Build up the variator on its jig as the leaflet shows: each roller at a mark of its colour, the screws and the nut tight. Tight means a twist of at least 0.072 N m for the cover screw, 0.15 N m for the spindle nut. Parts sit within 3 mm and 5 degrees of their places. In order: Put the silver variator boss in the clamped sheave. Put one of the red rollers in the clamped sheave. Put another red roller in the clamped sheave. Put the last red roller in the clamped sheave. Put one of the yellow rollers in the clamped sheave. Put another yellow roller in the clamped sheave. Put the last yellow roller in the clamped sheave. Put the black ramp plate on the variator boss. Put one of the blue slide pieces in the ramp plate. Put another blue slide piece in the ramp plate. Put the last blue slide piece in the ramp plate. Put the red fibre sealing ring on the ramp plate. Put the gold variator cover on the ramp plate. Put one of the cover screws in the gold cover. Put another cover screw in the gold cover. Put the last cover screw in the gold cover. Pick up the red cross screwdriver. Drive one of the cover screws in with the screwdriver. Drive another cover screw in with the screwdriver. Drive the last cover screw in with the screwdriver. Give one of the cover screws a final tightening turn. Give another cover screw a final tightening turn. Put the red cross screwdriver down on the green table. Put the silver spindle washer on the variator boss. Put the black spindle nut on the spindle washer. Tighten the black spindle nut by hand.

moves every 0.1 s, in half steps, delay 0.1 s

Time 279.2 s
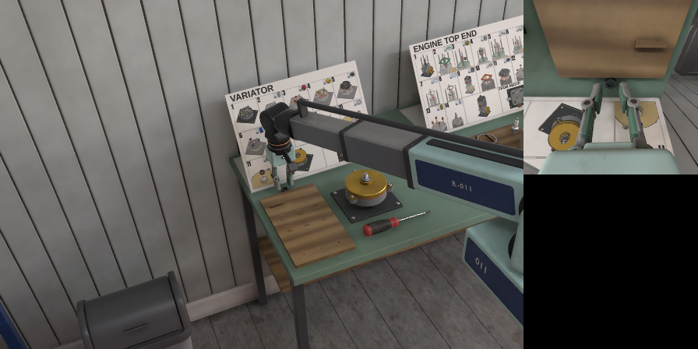C538 R485777589500600500407500463028e501714570

R500518500
R500516500
hold
hold
hold
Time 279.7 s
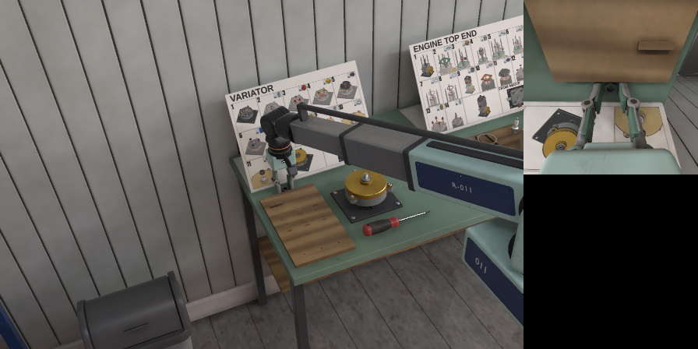C538 R485780589500600500407500463028e501717570

hold
R500500500500500500482
hold
hold
hold
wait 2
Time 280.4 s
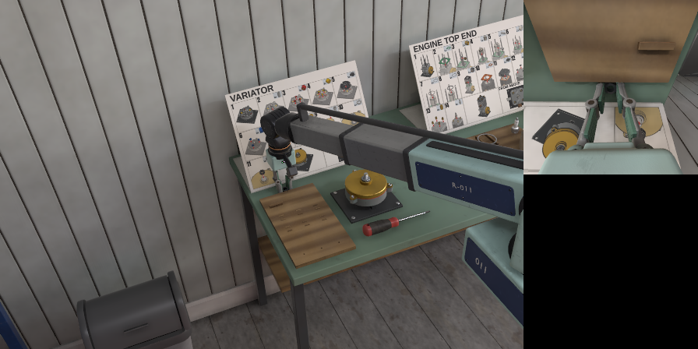C538 R485780589500600500407500463018e501717570

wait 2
R500482500
R504464498500496500500
R532446489500472500500
R566440477500442500500
R594440465500408500500
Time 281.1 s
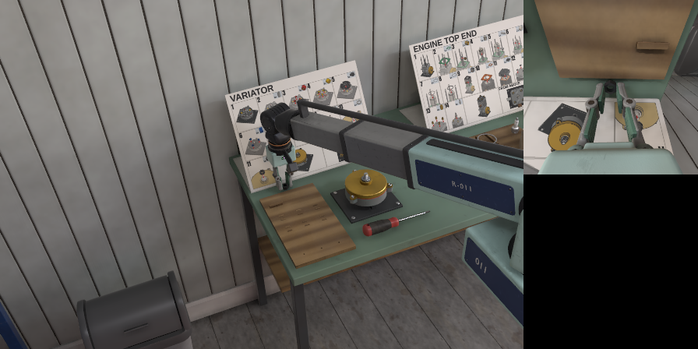C538 R488774589500600500411500455018e505711569

R604442463500384500500
R602448462500372500500
R600452463499366498500
R598458464499366498500
R596458464499366498500
